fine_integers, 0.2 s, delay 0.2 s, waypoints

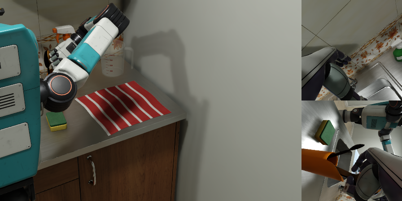R 503 -344 171, 46 61 -65, -78 62 3, 0, tips 18 33 105, 19 60 103, 7 33 72, -8 29 66, -17 30 59. L 563 -97 309, 0 0 -100, -100 0 0, 93, tips 15 10 122, 21 -103 119, 4 -105 123, -13 -106 119, -28 -102 98. Camera -1085 204 1086, 70 -46 -54, -53 -85 3
50253,-34425,17147,-9962,21025,5026,0,1772,3326,10510,1896,6023,10339,675,3260,7233,-818,2882,6622,-1708,3039,5879,56268,-9724,30925,22221,-22205,-8,9310,1502,971,12203,2124,-10343,11905,400,-10495,12289,-1253,-10558,11938,-2836,-10153,9840

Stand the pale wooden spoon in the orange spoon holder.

50246,-34414,16927,-9966,21034,5012,0,1790,3609,10236,1925,5551,10058,667,3259,7309,-872,2900,6393,-1608,3050,5987,56258,-9683,30922,22231,-22201,2,9310,1502,971,12202,2124,-10343,11905,400,-10495,12289,-1253,-10558,11938,-2836,-10153,9840
